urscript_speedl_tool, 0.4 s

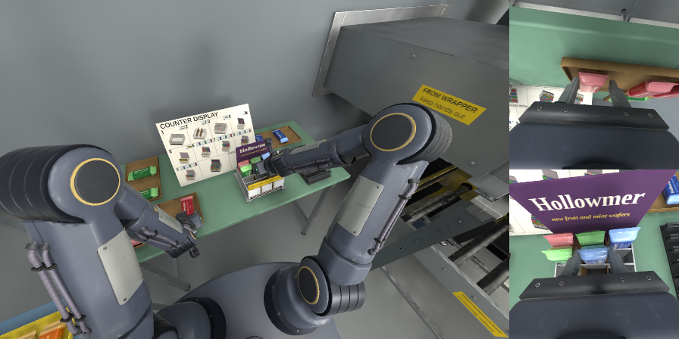R 22 561 519, -33 71 62, 89 2 45, 49. L -271 640 306, -29 71 65, -91 1 -42, 56. Base. Camera 1534, 0 75 66, 100 0 0

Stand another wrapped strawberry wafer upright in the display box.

speedl(in_tool([0.001, -0.002, 0.000, 0.00, 0.00, 0.00]), a=5) # right
rq_move(106) # right
speedl(in_tool([0.017, 0.010, 0.020, 0.00, 0.00, 0.00]), a=5) # left
rq_move(157) # left
set_base([0.000, 0.000, 0.000])
